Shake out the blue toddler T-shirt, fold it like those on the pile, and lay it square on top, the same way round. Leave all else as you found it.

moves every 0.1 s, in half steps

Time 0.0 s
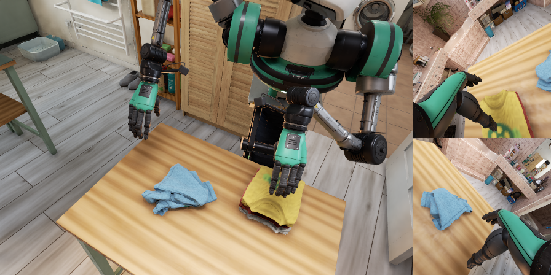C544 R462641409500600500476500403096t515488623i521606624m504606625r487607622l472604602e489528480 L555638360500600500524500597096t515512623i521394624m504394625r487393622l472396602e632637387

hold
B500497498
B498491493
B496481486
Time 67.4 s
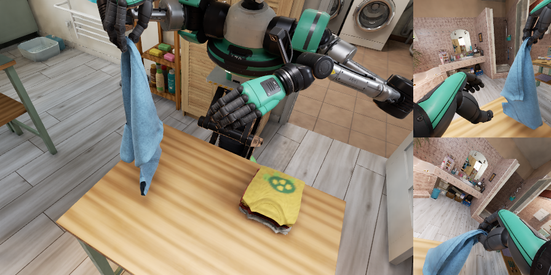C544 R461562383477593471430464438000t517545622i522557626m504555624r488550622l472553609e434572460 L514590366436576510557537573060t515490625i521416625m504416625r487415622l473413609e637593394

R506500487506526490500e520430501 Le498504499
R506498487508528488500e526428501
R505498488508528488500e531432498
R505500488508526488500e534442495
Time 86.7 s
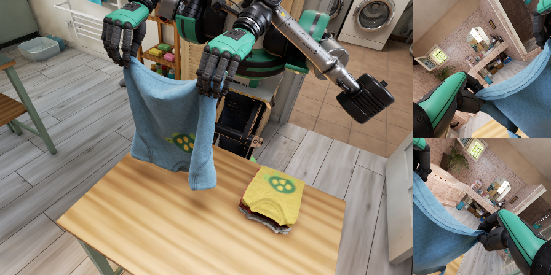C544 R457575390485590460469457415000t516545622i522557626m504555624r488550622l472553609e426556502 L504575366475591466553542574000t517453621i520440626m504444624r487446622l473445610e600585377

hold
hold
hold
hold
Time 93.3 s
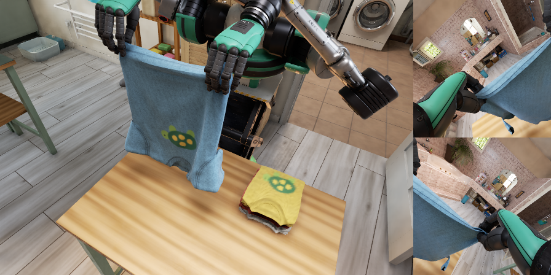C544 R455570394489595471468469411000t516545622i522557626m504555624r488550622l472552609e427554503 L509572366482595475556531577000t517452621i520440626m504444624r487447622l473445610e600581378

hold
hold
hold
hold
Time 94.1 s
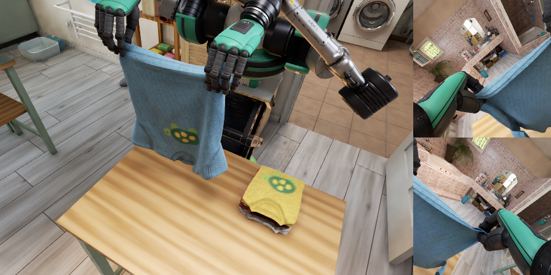C544 R455570394489595471468469411000t516545622i522557626m504555624r488550622l472552609e427554503 L509572366482595475556531577000t517452621i520440626m504444624r487447622l473445610e600581378

hold
hold
hold
hold
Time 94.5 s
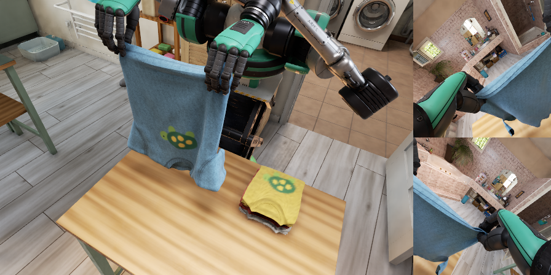C544 R455570394489595471468469411000t516545622i522557626m504555624r488550622l472552609e427554503 L509572366482595475556531577000t517452621i520440626m504444624r487447622l473445610e600581378

hold
hold
hold
hold
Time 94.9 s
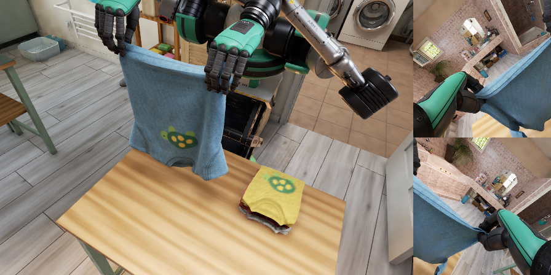C544 R455570394489595471468469411000t516545622i522557626m504555624r488550622l472552609e427554503 L509572366482595475556531577000t517452621i520440626m504444624r487447622l473445610e600581378

hold
hold
hold
hold
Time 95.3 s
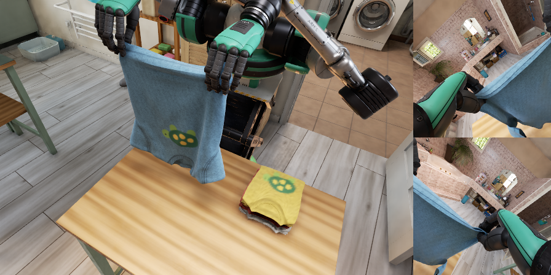C544 R455570394489595471468469411000t516545622i522557626m504555624r488550622l472552609e427554503 L509572366482595475556531577000t517452621i520440626m504444624r487447622l473445610e600581378

hold
hold
hold
hold
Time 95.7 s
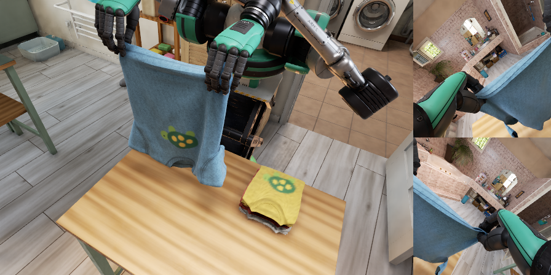C544 R455570394489595471468469411000t516545622i522557626m504555624r488550622l472552609e427554503 L509572366482595475556531577000t517452621i520440626m504444624r487447622l473445610e600581378

hold
hold
hold
hold
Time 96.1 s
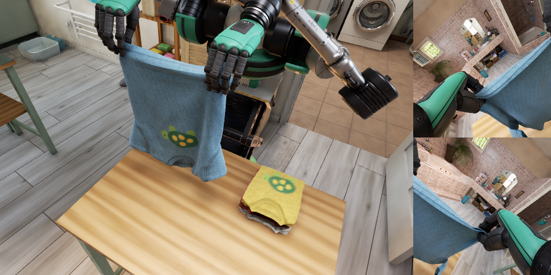C544 R455570394489595471468469411000t516545622i522557626m504555624r488550622l472552609e427554503 L509572366482595475556531577000t517452621i520440626m504444624r487447622l473445610e600581378

hold
hold
hold
hold
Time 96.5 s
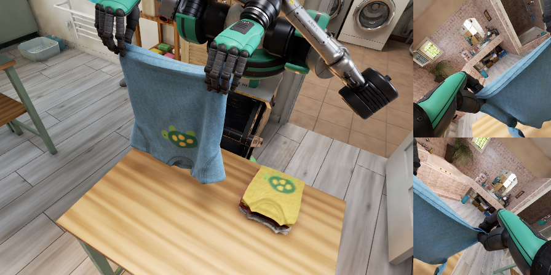C544 R455570394489595471468469411000t516545622i522557626m504555624r488550622l472552609e427554503 L509572366482595475556531577000t517452621i520440626m504444624r487447622l473445610e600581378

hold
hold
hold
hold
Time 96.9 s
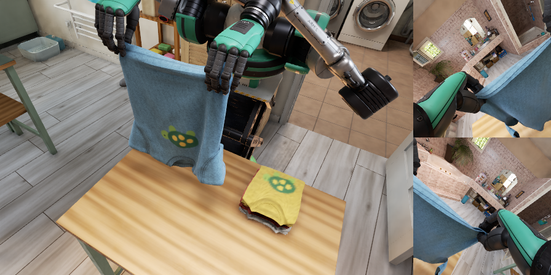C544 R455570394489595471468469411000t516545622i522557626m504555624r488550622l472552609e427554503 L509572366482595475556531577000t517452621i520440626m504444624r487447622l473445610e600581378

hold
hold
hold
hold
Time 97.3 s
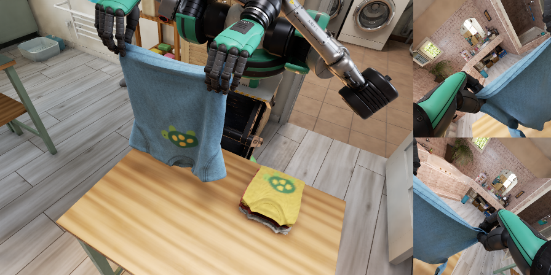C544 R455570394489595471468469411000t516545622i522557626m504555624r488550622l472552609e427554503 L509572366482595475556531577000t517452621i520440626m504444624r487447622l473445610e600581378

hold
hold
hold
hold
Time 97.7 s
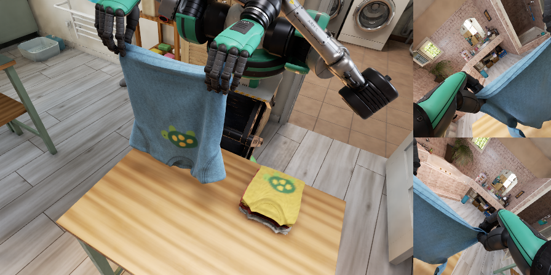C544 R455570394489595471468469411000t516545622i522557626m504555624r488550622l472552609e427554503 L509572366482595475556531577000t517452621i520440626m504444624r487447622l473445610e600581378

hold
hold
hold
hold
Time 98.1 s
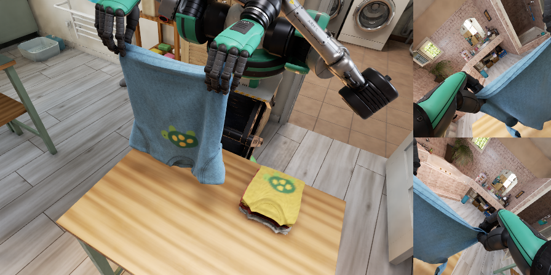C544 R455570394489595471468469411000t516545622i522557626m504555624r488550622l472552609e427554503 L509572366482595475556531577000t517452621i520440626m504444624r487447622l473445610e600581378

hold
hold
hold
hold
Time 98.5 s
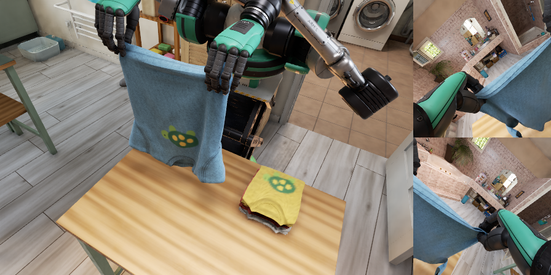C544 R455570394489595471468469411000t516545622i522557626m504555624r488550622l472552609e427554503 L509572366482595475556531577000t517452621i520440626m504444624r487447622l473445610e600581378

hold
hold
hold
hold
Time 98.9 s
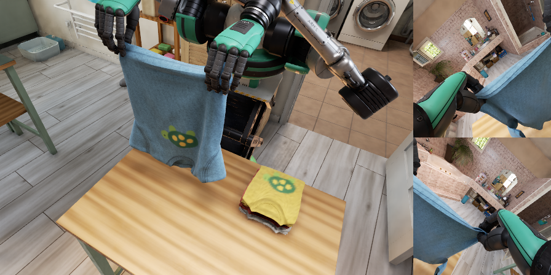C544 R455570394489595471468469411000t516545622i522557626m504555624r488550622l472552609e427554503 L509572366482595475556531577000t517452621i520440626m504444624r487447622l473445610e600581378

hold
hold
hold
hold
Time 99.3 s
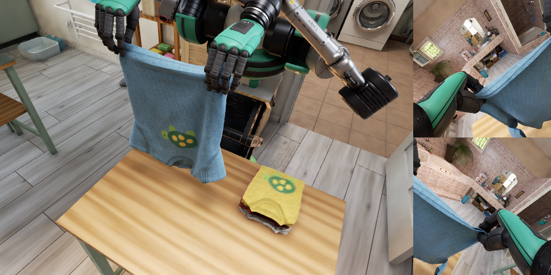C544 R455570394489595471468469411000t516545622i522557626m504555624r488550622l472552609e427554503 L509572366482595475556531577000t517452621i520440626m504444624r487447622l473445610e600581378

hold
hold
hold
hold
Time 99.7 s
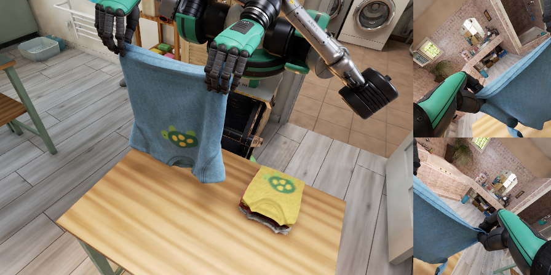C544 R455570394489595471468469411000t516545622i522557626m504555624r488550622l472552609e427554503 L509572366482595475556531577000t517452621i520440626m504444624r487447622l473445610e600581378

hold
hold
hold
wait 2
R502502507504498498500 L503502508503500497500
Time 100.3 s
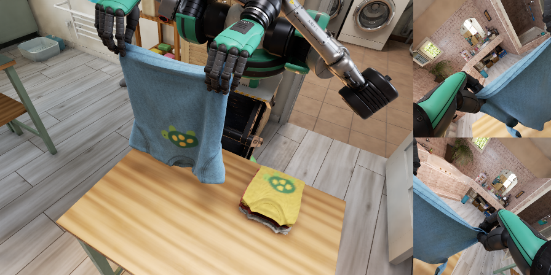C544 R455570394489595471468469411000t516545622i522557626m504555624r488550622l472552609e427554503 L509572366482595475556531577000t517452621i520440626m504444624r487447622l473445610e600581378

R504504517507498498500 L507504517507502495500
R507508522508498497500 L509506521508502494500
R510508525511498496500 L510508525508502494500
R511510530512496495500 L511510530509502492500
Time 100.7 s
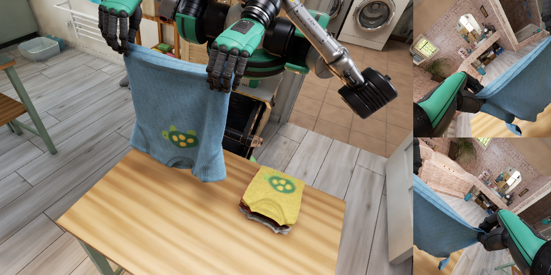C544 R456571398492597476468475409000t516545622i522557626m504555624r488550622l472552609e426554504 L510574370485597480558525578000t517452621i520440626m504444624r487447622l473445610e600581378

R511510536514496496500 L512510535512502492500e504486501
R513512543515498495500 L513510540514504491500e510474504
R516512548517498496500 L516510548514504491500e513466506
R519512551518498494500 L517512554513502488500e513460506
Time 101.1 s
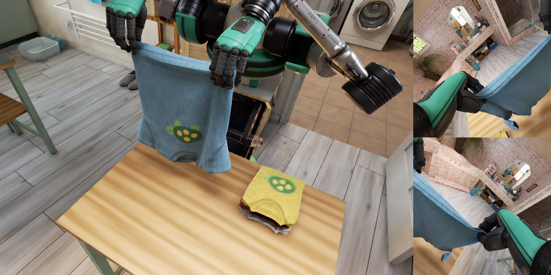C544 R459574407495599486470485406000t516545622i522557626m504555624r488550622l472552609e426556507 L513576378491599489561515578000t517452621i520440626m504444624r487447622l473445610e601577378

R522512554519498493500 L517514557516502488500e513456509
R521512555519498493500 L518516558517502486500e513458509
R522510557521496494500e501500511 L520512560517504486500e515454513
R522514557521496494500e501504514 L520516560517504486500e512462510
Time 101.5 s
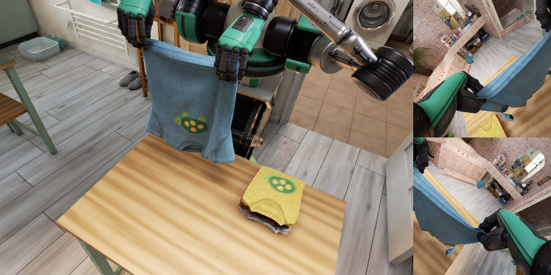C544 R463577419500600499471499404000t516545622i522557626m504555624r488550622l472552609e426557510 L517580391500600500563500578000t517452621i520440626m504444624r487447622l473445610e604568380

R519512554521498494500e503502515 L518514555516502488500e509466508
R519514551518498494500l500499500 L518518550515502489500r500501500e506472511
R518514547518498494500 L516516543512502489500
R516514540515498495500e494514500 L514514539512500489500
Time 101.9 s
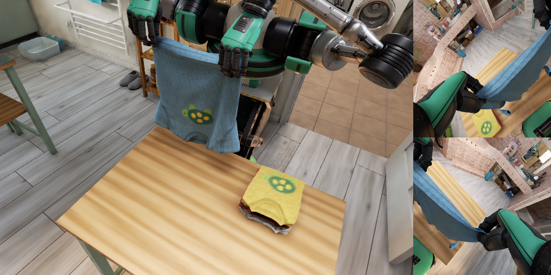C544 R467580430503599512473513405000t516545622i522557626m504555624r488550622l472552609e426558513 L521583402508599510563487576000t517452621i520440626m504444624r487447622l473445610e606562382

R512516535514500496500 L511514533511500491500
R509516529511500496500 L509514526509500492500
R509516523510500498500 L509514523508500494500
R507516519510500498500 L510516522507500495500
